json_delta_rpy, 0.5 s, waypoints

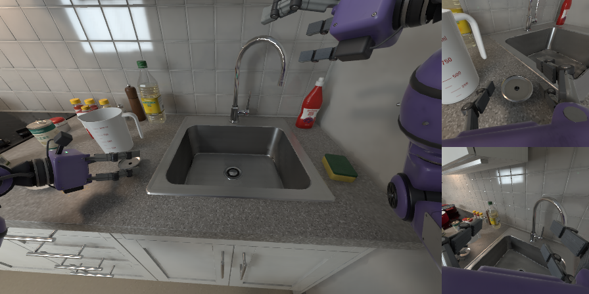R 606 -110 534, 80 57 -19, 51 -81 -30, 128. L 561 328 209, 75 -53 -41, -49 -85 19, 95. Head 3 37. Camera 217 4 528, 80 4 -60, 5 -100 0

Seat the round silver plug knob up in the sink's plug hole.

{"right": {"position": {"x": 0.0, "y": -0.1, "z": -0.1}}, "left": {"position": {"x": -0.3, "y": -0.5, "z": -1.2}, "rotation": {"roll": 0.1, "pitch": 0.1, "yaw": 0.1}, "grip": 0.46}}
